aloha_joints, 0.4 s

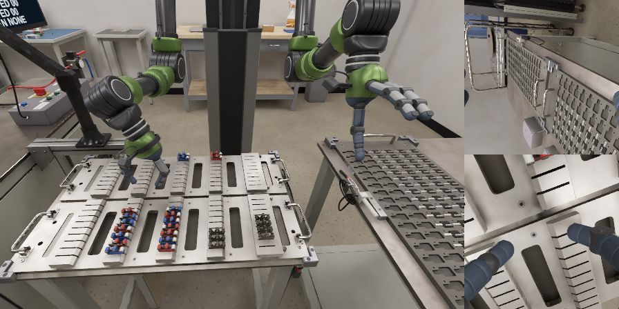R joints 11 9 93 32 -97 97, 526 -273 81, -1 -15 -99, -24 -96 15, 69, tips 0 -34 146, 12 31 147, -12 74 147. L joints 0 14 113 0 -106 0, 671 221 303, 88 0 -47, -47 0 -88, 126, tips 0 75 145, 12 -74 147, -12 -74 147. Torso joints 694. Base. Camera 987 -71 512, -79 6 -61, 6 100 2
[0.001, 0.251, 1.979, 0.003, -1.842, 0.003, 1.00, 0.000, 0.075, 0.145, 0.012, -0.074, 0.147, -0.012, -0.074, 0.147, 0.198, 0.150, 1.625, 0.550, -1.696, 1.696, 0.55, 0.000, -0.034, 0.146, 0.012, 0.031, 0.147, -0.012, 0.074, 0.147, 0.694, 0.000, 0.000, 0.000]

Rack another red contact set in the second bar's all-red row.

[0.001, 0.249, 1.982, 0.003, -1.842, 0.003, 1.00, 0.000, 0.075, 0.145, 0.012, -0.074, 0.147, -0.012, -0.074, 0.147, 0.242, 0.339, 1.349, 0.559, -1.649, 1.607, 0.55, 0.000, -0.034, 0.146, 0.012, 0.032, 0.147, -0.012, 0.074, 0.147, 0.694, 0.000, 0.000, 0.000]
